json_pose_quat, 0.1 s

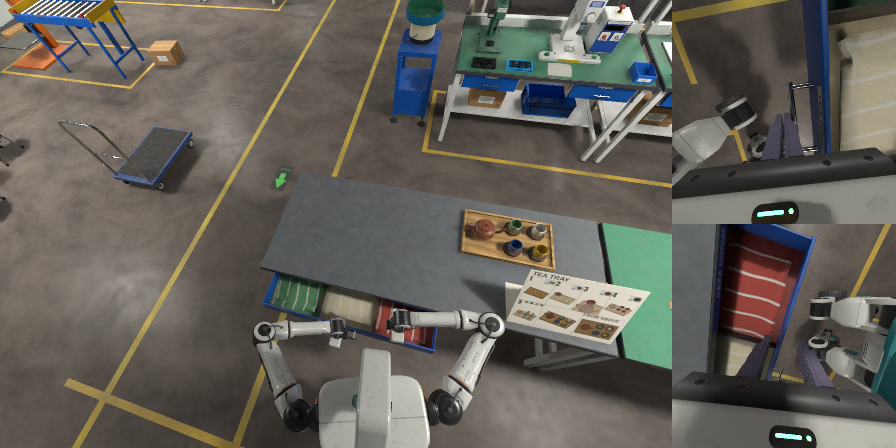R 334 -133 874, 1 5 -100, -98 19 0, 50. L 354 113 710, -1 0 -100, 94 -33 -1, 3. Base. Camera 70 21 2284, 52 4 -85, -5 -100 -8
{"right": {"position": [0.334, -0.133, 0.874], "rotation": [0.019, -0.638, 0.770, 0.016], "gripper": 0.050}, "left": {"position": [0.354, 0.113, 0.710], "rotation": [0.004, -0.815, -0.579, 0.003], "gripper": 0.003}, "base": [0.000, 0.000, 0.000]}

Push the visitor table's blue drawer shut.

{"left": {"position": [0.375, 0.106, 0.710], "rotation": [0.000, -0.815, -0.579, 0.001], "gripper": 0.007}}
